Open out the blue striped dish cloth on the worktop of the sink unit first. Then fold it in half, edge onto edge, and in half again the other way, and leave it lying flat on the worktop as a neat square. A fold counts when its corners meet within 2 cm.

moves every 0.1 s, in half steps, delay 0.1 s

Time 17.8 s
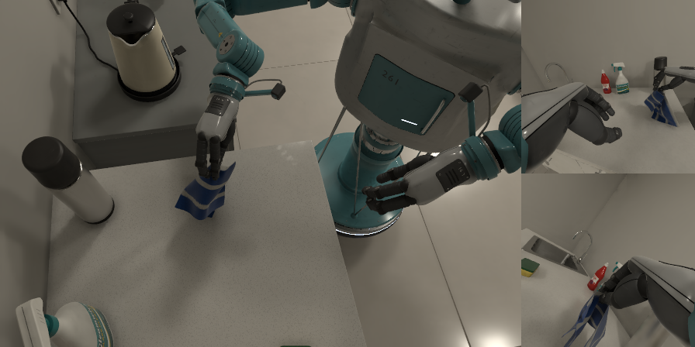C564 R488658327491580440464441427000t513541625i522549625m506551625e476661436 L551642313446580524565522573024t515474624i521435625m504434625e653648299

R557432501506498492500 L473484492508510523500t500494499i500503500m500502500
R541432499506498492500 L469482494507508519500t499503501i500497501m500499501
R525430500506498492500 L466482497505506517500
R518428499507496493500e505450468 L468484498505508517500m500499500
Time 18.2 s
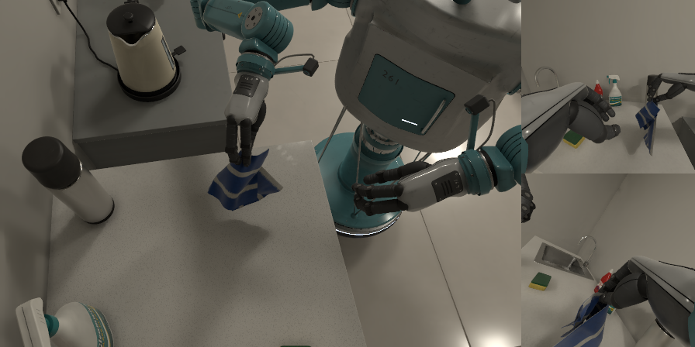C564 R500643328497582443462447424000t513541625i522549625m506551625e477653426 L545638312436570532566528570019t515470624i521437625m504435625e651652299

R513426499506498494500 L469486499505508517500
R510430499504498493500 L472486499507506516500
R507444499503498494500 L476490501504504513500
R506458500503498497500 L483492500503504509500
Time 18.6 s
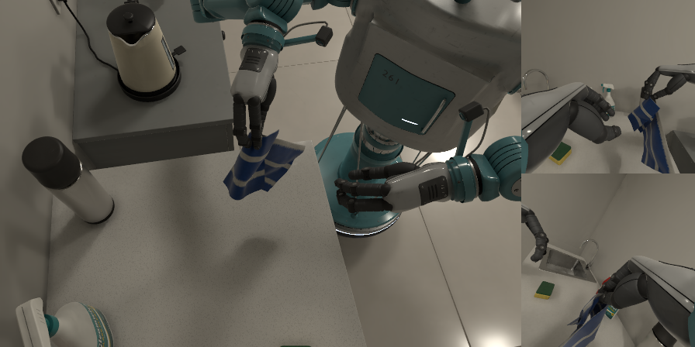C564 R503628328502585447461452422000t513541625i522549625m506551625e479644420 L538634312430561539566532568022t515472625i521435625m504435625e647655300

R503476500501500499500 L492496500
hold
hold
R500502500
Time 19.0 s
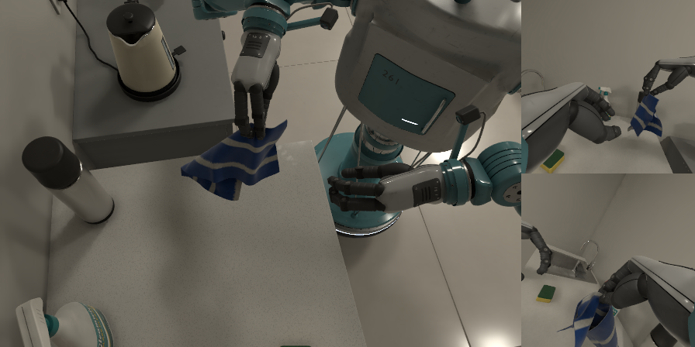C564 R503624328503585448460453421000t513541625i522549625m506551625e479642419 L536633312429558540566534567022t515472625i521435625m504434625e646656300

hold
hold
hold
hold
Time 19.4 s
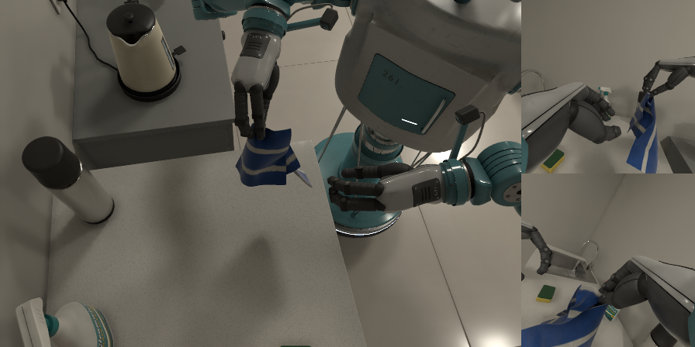C564 R503624328503585448460453421000t513541625i522548625m506551625e479642419 L536634312429558540566534567022t515472625i521435625m504434625e646656300

hold
hold
hold
hold
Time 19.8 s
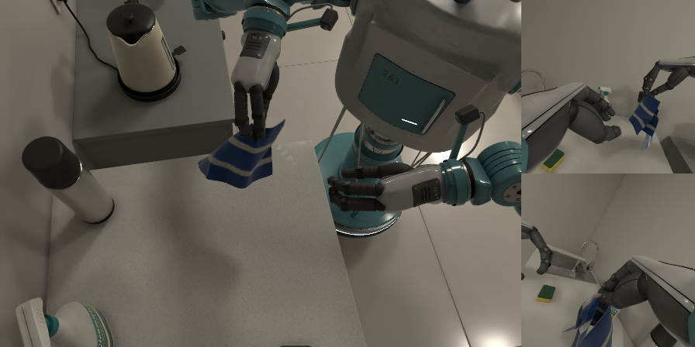C564 R503625327503585448460453421000t513541625i522548625m506551625e479642419 L536634312429558540566534567022t515472625i521435625m504434625e646656300

hold
hold
hold
hold
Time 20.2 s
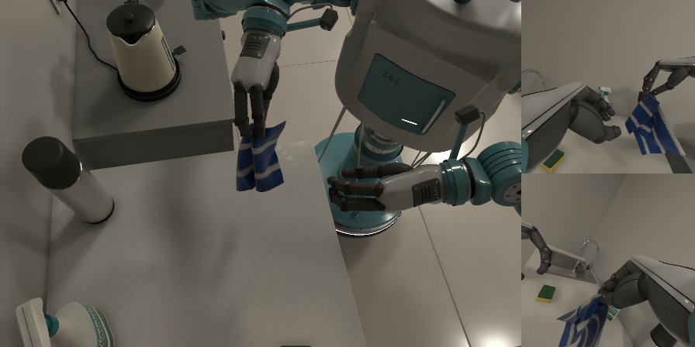C564 R503625327503585448460453421000t513541625i522548625m506551625e479642419 L536634312429558540566534567022t515472625i521435625m504434625e646656300

hold
hold
hold
hold
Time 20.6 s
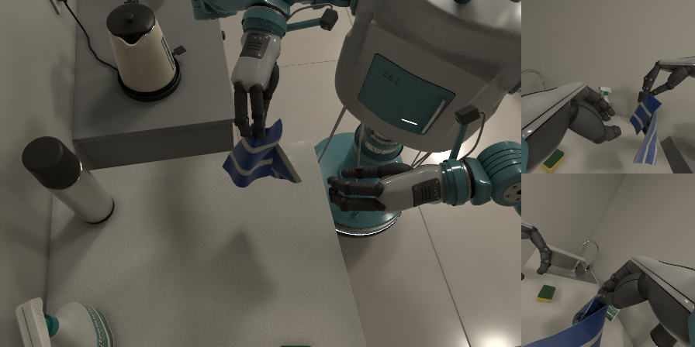C564 R503625327503585448460453421000t513541625i522548625m506551625e479642419 L536634312429558540566534567022t515472625i521435625m504434625e646656300

hold
hold
hold
hold
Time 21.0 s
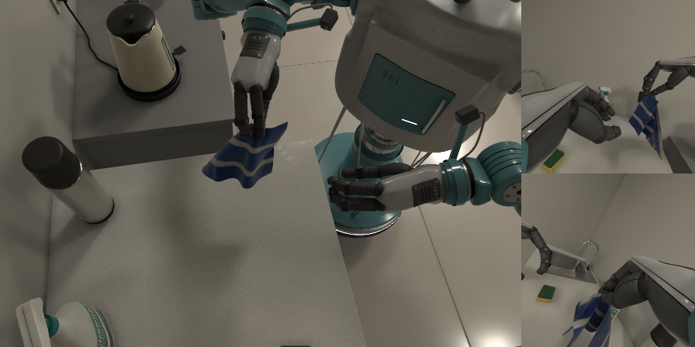C564 R503625328503585448460453421000t513541625i522548625m506551625e479642419 L536634312429558540566534567022t515472625i521435625m504434625e646656300

hold
hold
hold
hold
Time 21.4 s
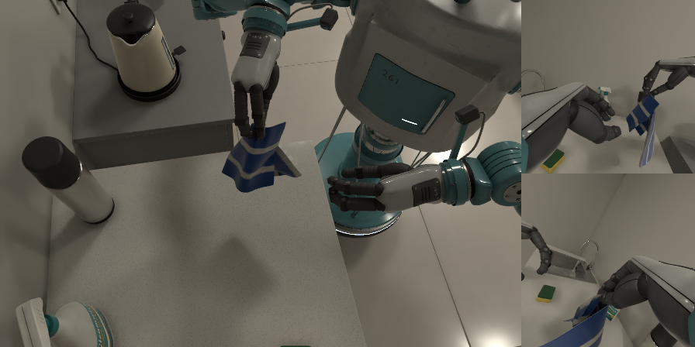C564 R503625327503585448460453421000t513541625i521548625m506551625e479642419 L536634312429558540566534567022t515472625i521435625m504434625e646656300

hold
hold
hold
hold
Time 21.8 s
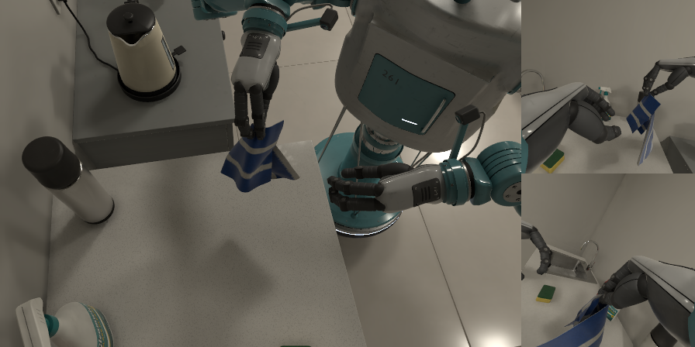C564 R503625327503585448460453421000t512541625i521548625m506551625e479642419 L536634312429558540566534567022t515472625i521435625m504434625e646656300

hold
hold
hold
hold
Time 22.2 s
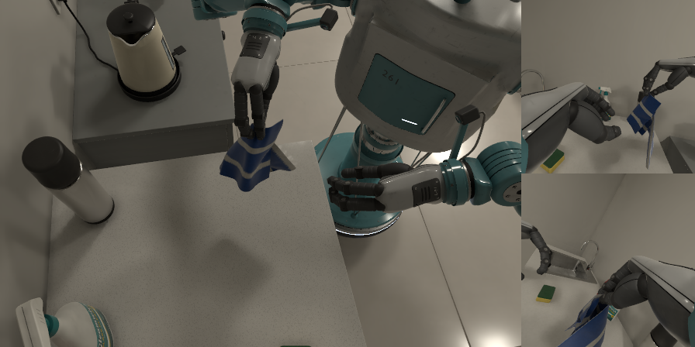C564 R503624328503585448460453421000t512541625i521548625m506551625e479642419 L536634312429558540566534567022t515472625i521435625m504434625e646656300

hold
hold
hold
hold
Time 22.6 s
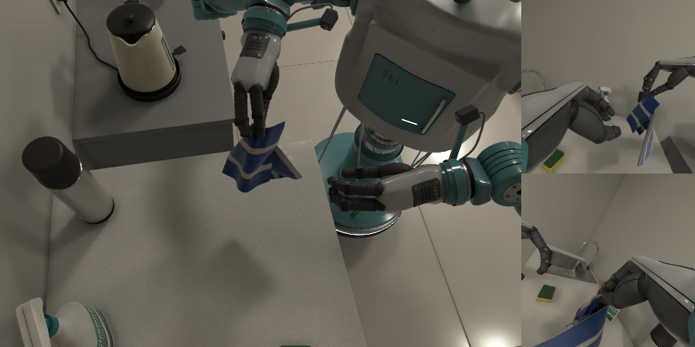C564 R503625327503585448460453421000t512541625i521548625m506551625e479642419 L536634312429558540566534567022t515472625i521435625m504434625e646656300

hold
hold
hold
hold
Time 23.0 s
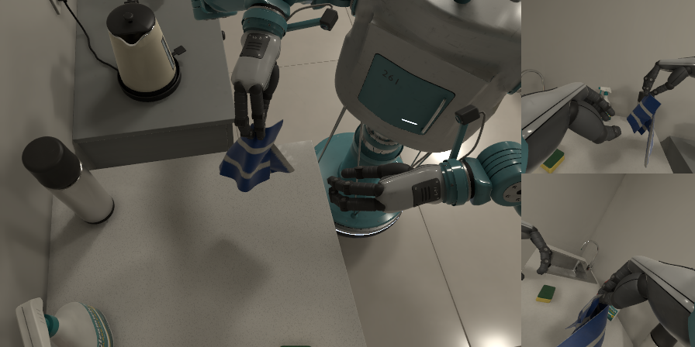C564 R503625328503585448460453421000t512541625i521548625m506551625e479642419 L536634312429558540566534567022t515472625i521435625m504434625e646656300

hold
hold
hold
hold
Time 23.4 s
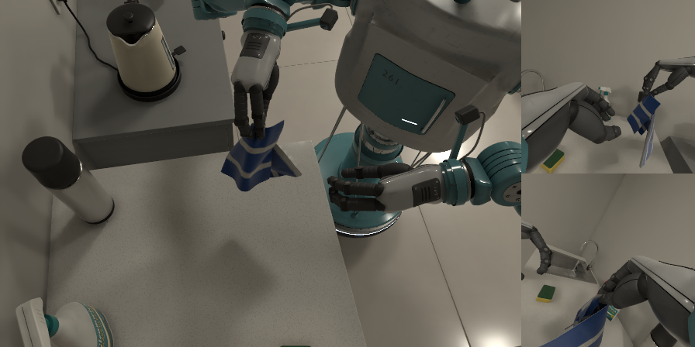C564 R503625328503585448460453421000t512541625i521548625m506552625e479642419 L536634312429558540566534567022t515472625i521435625m504434625e646656300

hold
hold
hold
hold
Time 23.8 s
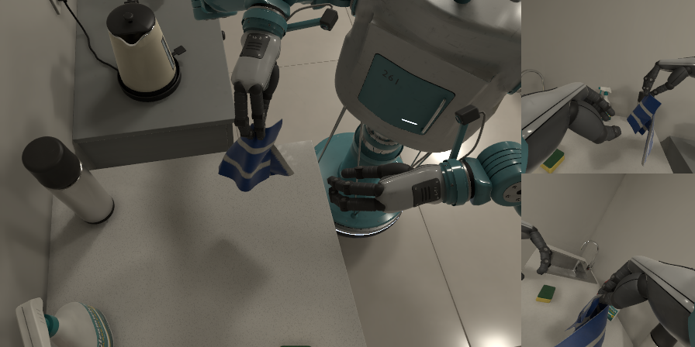C564 R503625328503585448460453421000t512541625i521548625m506552626e479642419 L536634312429558540566534567022t515472625i521435625m504434625e646656300

hold
hold
hold
hold
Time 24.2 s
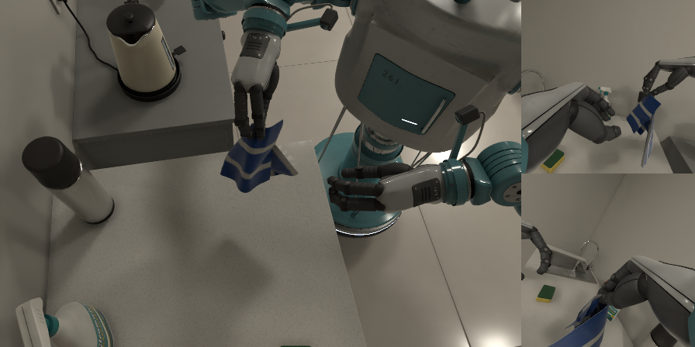C564 R503625328503585448460453421000t512541625i521548625m506552626e479642419 L536634312429558540566534567022t515472625i521435625m504434625e646656300

hold
hold
hold
hold
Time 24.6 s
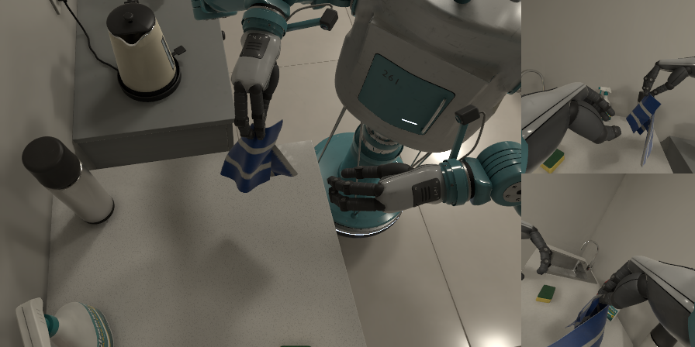C564 R503625328503585448460453421000t512541625i521548625m506552626e479642419 L536634312429558540566534567022t515472625i521435625m504434625e646656300

hold
hold
hold
hold
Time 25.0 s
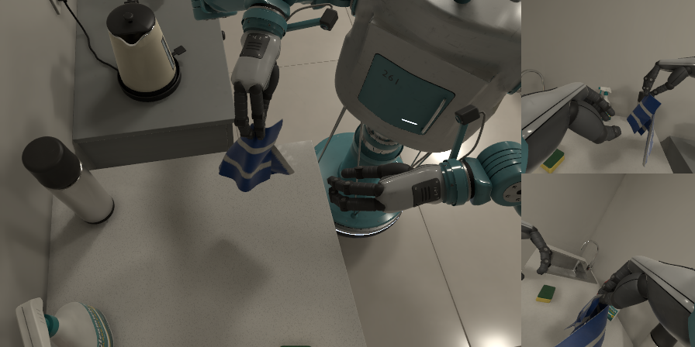C564 R503625328503585448460453421000t512541625i521548625m506552626e479642419 L536634312429558540566534567022t515472625i521435625m504434625e646656300

hold
hold
hold
hold
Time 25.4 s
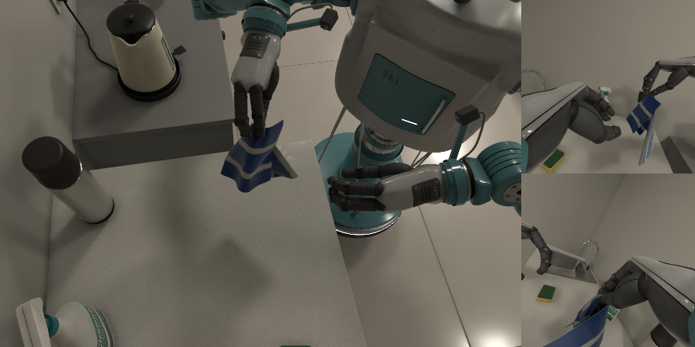C564 R503625328503585448460453421000t512541625i521548625m506552626e479642419 L536634312429558540566534567022t515472625i521435625m504434625e646656300

hold
hold
hold
hold
hold
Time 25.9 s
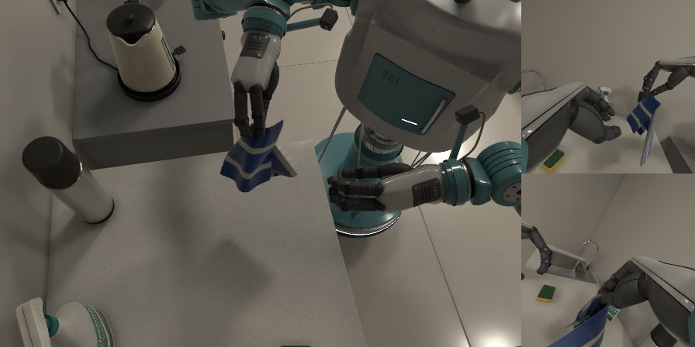C564 R503625328503585448460453421000t512541625i521548625m506552626e479642419 L536634312429558540566534567022t515472625i521435625m504434625e646656300

hold
hold
hold
hold
L494506500504496507500
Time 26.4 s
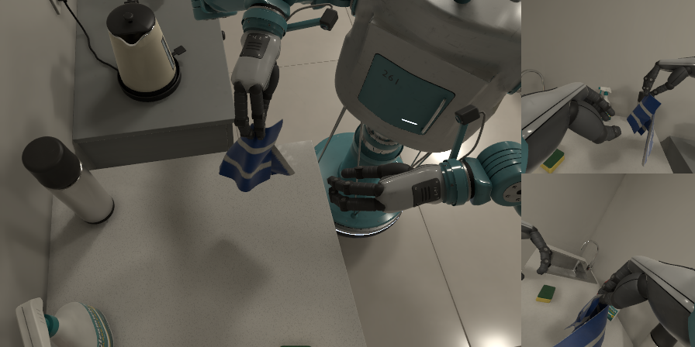C564 R503625328503585448460453421000t512541625i521548625m506552626e479642419 L536634312429558540566534567022t515472625i521435625m504434625e646656300

L486516500507492513500
L480526500508486520500
L475532500512484524500
L472536499515482527500
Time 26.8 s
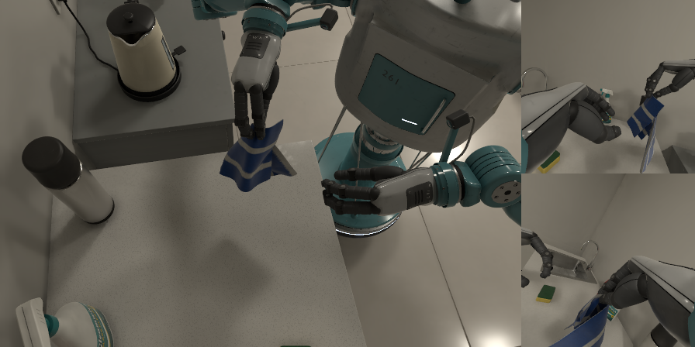C564 R503625328503585448460453421000t512541625i521548625m506552626e479642419 L533637312421548537557537574022t515472625i521435625m504434625e645665301

L470536501514482529500
L472534502514480529500e467590538
L472534502514480529500
L470530504512482527500
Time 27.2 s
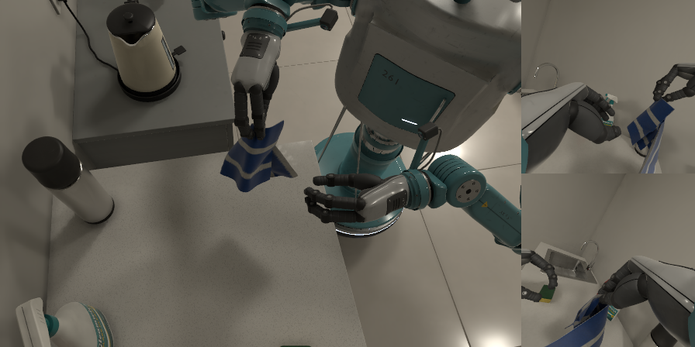C564 R503625327503585448460453421000t512541625i521548625m506552626e479642419 L526644312408527530538538584022t515472625i521435625m504434625e638684309

L469528508512482524500
L464526515511484520500
L463524519508488517500
L469518519505490514500
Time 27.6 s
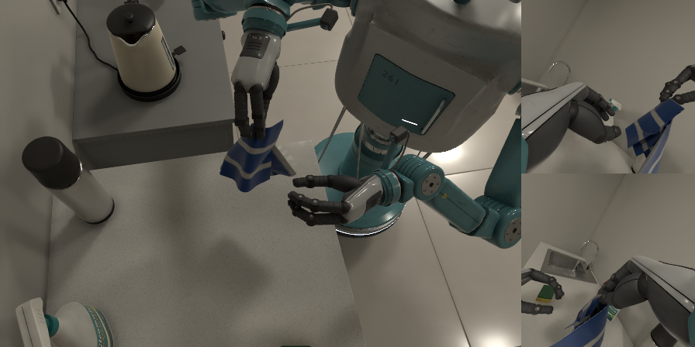C564 R503625328503585448460453421000t512541625i521548625m506552626e479642419 L519649314403509520522535591022t515472625i521435625m504434625e628699324

L477512514504492510500
L490506507503496506500
L497502503
hold
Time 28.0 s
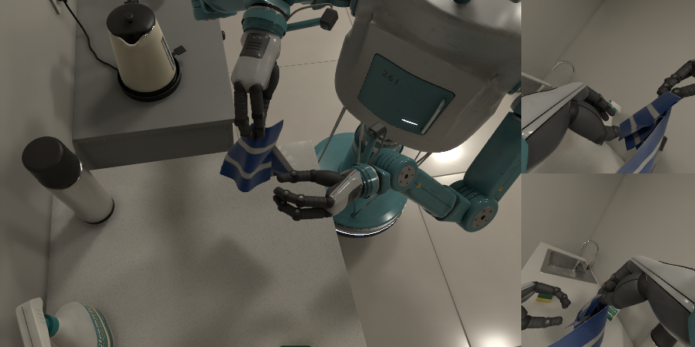C564 R503625328503585448460453421000t512541625i521548625m506552626e479642419 L515651316401502516516534593022t515472625i521435625m504434625e623704330

hold
hold
L496500504
L491500511
L487500518e489498505
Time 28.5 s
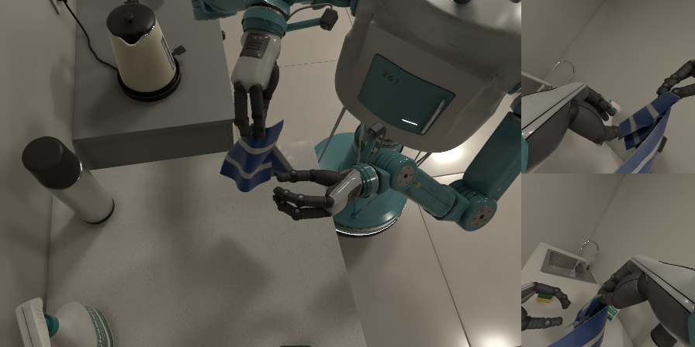C564 R503625327503585448460453421000t512541625i521548625m506552626e479642419 L514651317401502516516534593022t515472625i521435625m504434625e622704331

L484500521
L481500518499500499500
L479502515
L479500507
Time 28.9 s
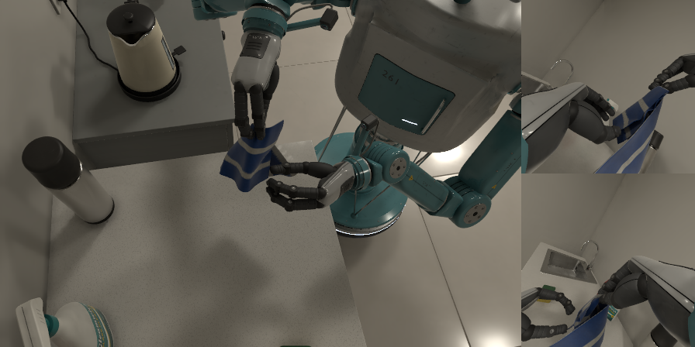C564 R503625328503585448460453421000t512541625i521548625m506552626e479642419 L511651321401503516516534592022t515472625i521435625m504434625e619703333

L480500497
L485500493
L490498496
L496498499
